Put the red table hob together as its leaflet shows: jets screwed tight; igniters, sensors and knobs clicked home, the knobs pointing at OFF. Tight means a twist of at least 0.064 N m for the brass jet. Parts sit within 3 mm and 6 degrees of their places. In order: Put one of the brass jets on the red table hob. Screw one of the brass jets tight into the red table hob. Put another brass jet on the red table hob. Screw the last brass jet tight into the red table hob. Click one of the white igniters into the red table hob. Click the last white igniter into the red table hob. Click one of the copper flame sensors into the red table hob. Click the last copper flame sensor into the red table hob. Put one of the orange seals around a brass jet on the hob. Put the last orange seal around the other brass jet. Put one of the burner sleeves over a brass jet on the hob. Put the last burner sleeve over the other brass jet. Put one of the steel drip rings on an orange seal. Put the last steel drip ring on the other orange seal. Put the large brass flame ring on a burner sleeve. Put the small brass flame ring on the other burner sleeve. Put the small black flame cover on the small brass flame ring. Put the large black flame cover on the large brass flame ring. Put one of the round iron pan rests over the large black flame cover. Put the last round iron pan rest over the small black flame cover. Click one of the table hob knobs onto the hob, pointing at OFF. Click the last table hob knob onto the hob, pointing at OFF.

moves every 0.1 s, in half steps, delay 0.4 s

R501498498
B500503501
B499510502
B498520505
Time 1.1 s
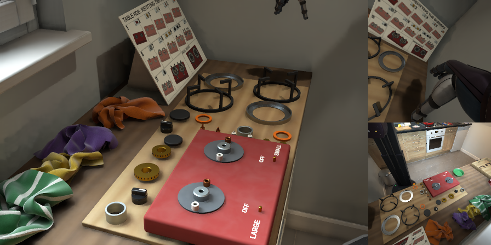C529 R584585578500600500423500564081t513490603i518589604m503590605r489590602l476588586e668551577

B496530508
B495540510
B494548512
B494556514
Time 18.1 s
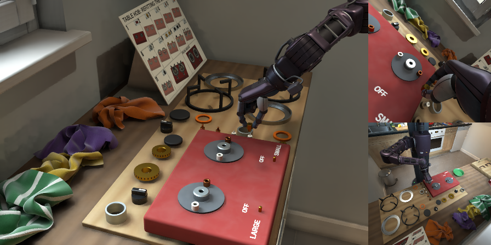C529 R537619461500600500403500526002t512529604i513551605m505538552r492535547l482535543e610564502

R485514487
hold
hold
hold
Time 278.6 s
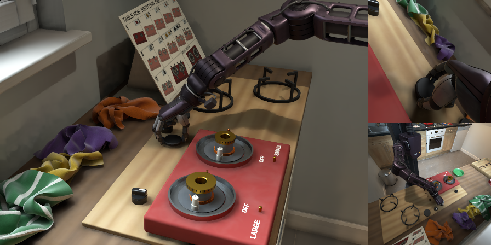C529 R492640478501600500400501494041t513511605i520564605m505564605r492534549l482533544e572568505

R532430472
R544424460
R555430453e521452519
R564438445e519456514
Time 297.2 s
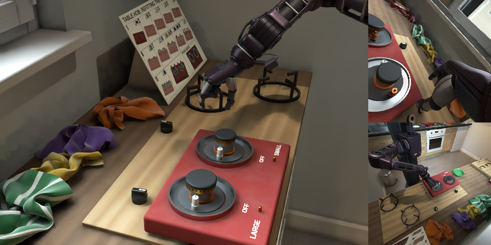C529 R519612473489599496403489477033t513508605i513571605m505537562r492534556l482533550e594554525

R522508616498488506500
R522510616500490506500
R522510616500490506500
R522508616500490506500
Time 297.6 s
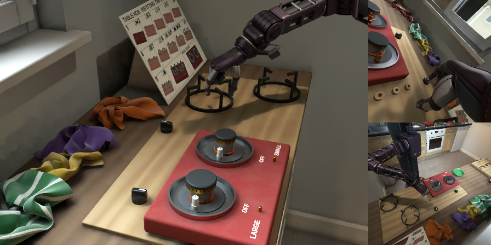C529 R523613496485599494406484470034t513508605i513571605m505537562r492534556l482533550e611561534

R520508614500492506500
R517516604501494504500
R515524591499494502500
R509528564499496502500
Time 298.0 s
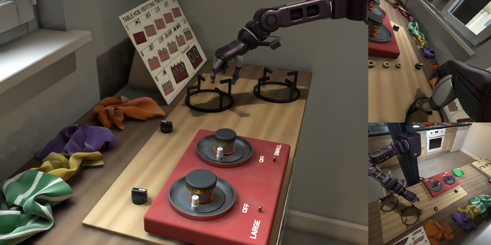C529 R528615519481598492409480464034t513508605i513571605m505537562r492534556l482533550e621566537

R505526537
R502518513
R501508503502500501500
hold
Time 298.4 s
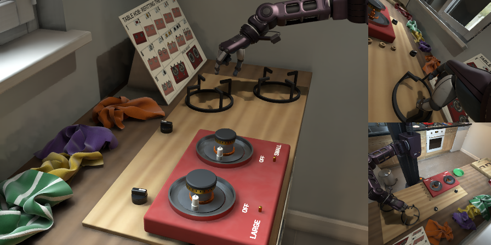C529 R531619540479597490411477460034t513508605i513571605m505537562r492534556l482533550e622568537

hold
hold
R501506496500498500500
R501516496
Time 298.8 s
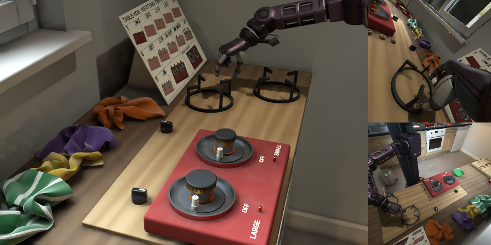C529 R532622545478597490412476459034t513508605i513571605m505537562r492534556l482533550e620568537

R499524496
R499524496
R501518496
R501512496
R501508498
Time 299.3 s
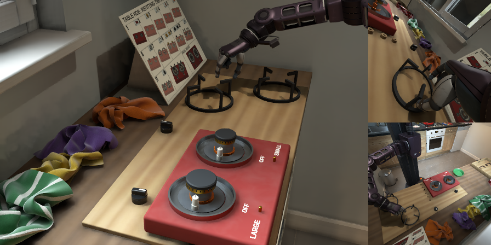C529 R532624545478597490412476459034t513508605i513571605m505537562r492534556l482533550e619569536

R501504498
hold
hold
Rt500506500i500495500
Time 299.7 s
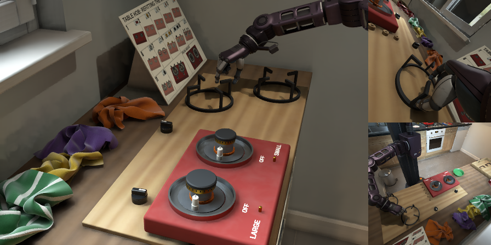C529 R532628545478597490412476459034t513508605i513571605m505537562r492534556l482533550e618570536

hold
Ri500495500
Rt500504500i500495500
Rt500504500i500495500
Ri500495500
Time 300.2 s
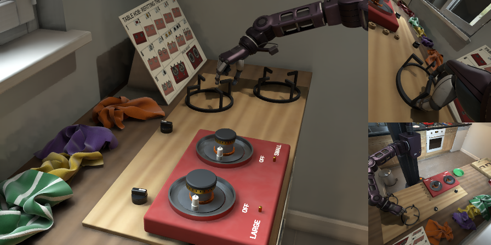C529 R532629545478597490412476459030t513510605i513569605m505537562r492534556l482533550e618570536

Rt500504499
Rt501514497i501486497m500500498r500500498l500500499
Rt502524494i503476493m500500497l501500498
Rt502526493i503474492r500500497
Rt502527492i503473491m500500497l501500498
Rr500500498l500500498
Rm500500497r500500498l500500498
R501498498500500500500r500500498l500500498
hold
Rm500500498r500500498l500500498
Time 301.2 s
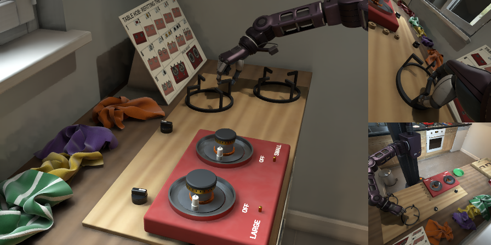C529 R532629545478597490412476458021t512516604i512563605m505537559r492534553l483533548e618570536

hold
R501496498
R501492498m500500498r500501498l500501499
R501484498
R500476494
R500470485
R500468473m500501499r499501499l500501499
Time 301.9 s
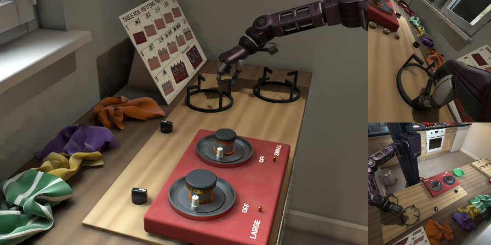C529 R532629545479597490412477458021t512516604i512563605m505537555r492533549l482533544e618570536

R500466462
R497468449
R495468436
R495464425
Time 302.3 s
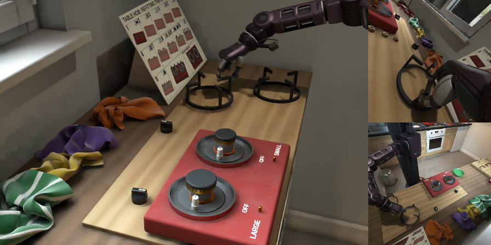C529 R532625544479597490412477458021t512516604i512563605m505537553r492534548l482534544e619569536

R496460415499498502500
R496456406
R496452400
R496450396497500503500
